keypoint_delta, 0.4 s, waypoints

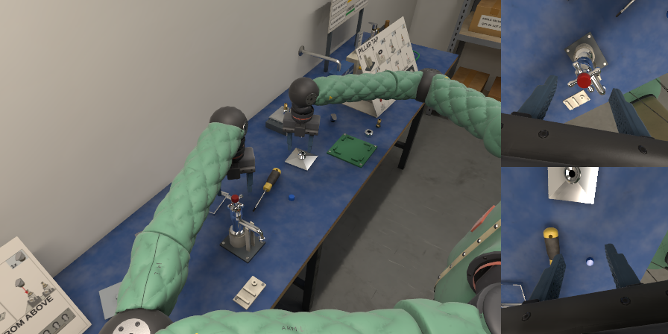R 136 813 963, 0 100 0, 98 0 -22, 54. L -67 729 699, 0 100 0, 99 0 13, 70. Base. Camera 965, -2 68 73, 100 3 0

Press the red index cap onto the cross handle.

R500500500 L500487500 B500500500
